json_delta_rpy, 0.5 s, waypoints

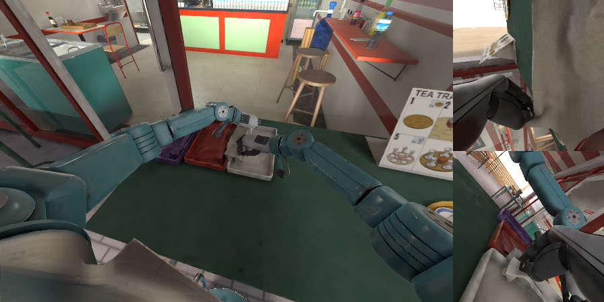R 552 187 77, 17 44 -88, -5 90 44, 0, tips 16 44 123, 23 53 125, 3 54 125. L 732 231 76, 75 16 -65, -22 97 -2, 0, tips 12 -48 121, 22 -56 125, 4 -59 125. Base. Head 28 46. Camera 143 38 533, 61 33 -72, 47 -88 0

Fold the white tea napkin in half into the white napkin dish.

{"right": {"position": {"x": 4.0, "y": -23.5, "z": -6.7}, "rotation": {"roll": -2.3, "pitch": -2.2, "yaw": 1.7}, "thumb": {"thumb_x": 3.3, "thumb_y": 26.0, "thumb_z": -13.4}, "index": {"index_x": -4.0, "index_y": -19.8, "index_z": -10.0}, "middle": {"middle_x": 1.4, "middle_y": -10.5, "middle_z": -5.8}}, "left": {"position": {"x": 6.4, "y": -23.7, "z": -7.5}, "rotation": {"roll": -0.5, "pitch": -0.3, "yaw": 0.0}, "thumb": {"thumb_x": 6.6, "thumb_y": -20.7, "thumb_z": -11.2}, "index": {"index_x": -2.3, "index_y": 18.6, "index_z": -8.2}, "middle": {"middle_x": 0.8, "middle_y": 11.1, "middle_z": -5.6}}}
